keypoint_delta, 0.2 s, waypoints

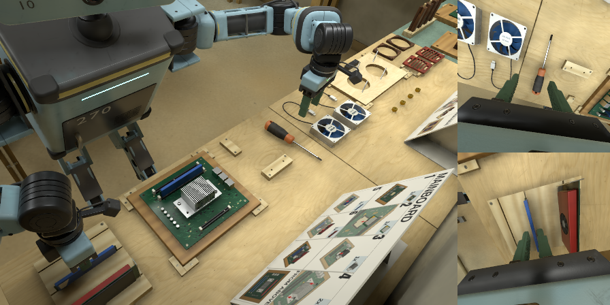R -239 648 271, 0 100 0, 67 0 -74, 16. L 274 589 708, 0 100 0, -65 0 -76, 59. Base. Camera 721, 6 75 66, 100 -8 0

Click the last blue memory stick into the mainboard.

R500502500500500500500500500 L500501501499500500499499500 B500500500
